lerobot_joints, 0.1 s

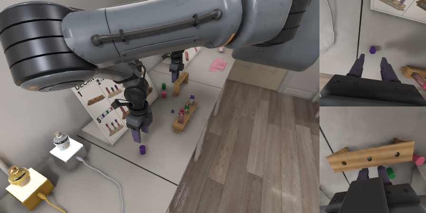R joints 80 46 -123 98 -51 -13 -40, 408 -286 850, 0 0 -100, -1 100 0, 28. L joints 86 50 -125 122 -58 -21 -23, 323 246 913, 0 0 -100, 1 -100 0, 46. Torso joints 616. Camera 46 624 1440, 35 -68 -64, -89 -46 0
{"right_j1.pos": 79.8, "right_j2.pos": 45.7, "right_j3.pos": -123.0, "right_j4.pos": 98.4, "right_j5.pos": -51.0, "right_j6.pos": -12.6, "right_j7.pos": -39.8, "right_grip.pos": 30, "left_j1.pos": 86.3, "left_j2.pos": 49.8, "left_j3.pos": -124.7, "left_j4.pos": 122.0, "left_j5.pos": -57.9, "left_j6.pos": -20.9, "left_j7.pos": -22.9, "left_grip.pos": 49, "t1.pos": 616.2}

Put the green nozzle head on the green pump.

{"right_j1.pos": 79.5, "right_j2.pos": 45.5, "right_j3.pos": -123.0, "right_j4.pos": 98.1, "right_j5.pos": -50.8, "right_j6.pos": -12.6, "right_j7.pos": -39.9, "right_grip.pos": 24, "left_j1.pos": 86.3, "left_j2.pos": 49.8, "left_j3.pos": -124.7, "left_j4.pos": 122.0, "left_j5.pos": -57.9, "left_j6.pos": -20.9, "left_j7.pos": -22.9, "left_grip.pos": 49, "t1.pos": 616.1}
